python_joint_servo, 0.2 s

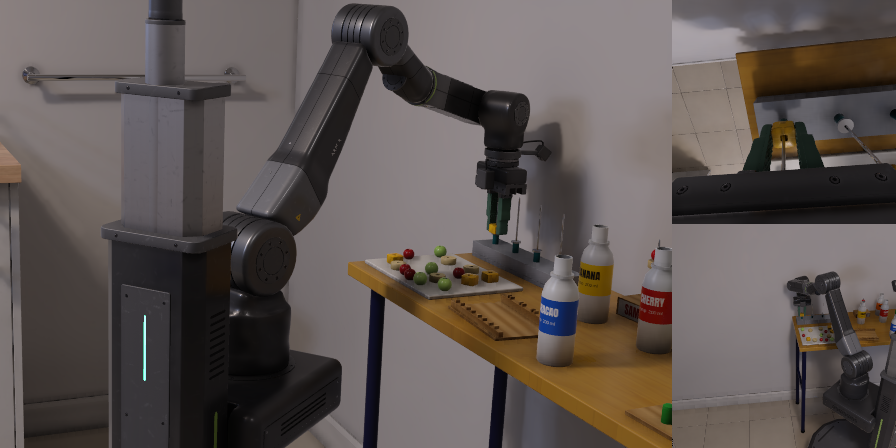R joints 16 46 59 0 75 24, 628 -232 884, 0 0 -100, -65 -76 0, 24. Torso joints 337. Base. Camera -1405 -838 1352, 88 41 -22, 43 -90 4
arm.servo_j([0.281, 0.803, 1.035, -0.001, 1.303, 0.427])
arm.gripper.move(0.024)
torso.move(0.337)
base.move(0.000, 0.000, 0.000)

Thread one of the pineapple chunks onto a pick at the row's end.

arm.servo_j([0.282, 0.801, 1.032, 0.000, 1.307, 0.426])
arm.gripper.move(0.018)
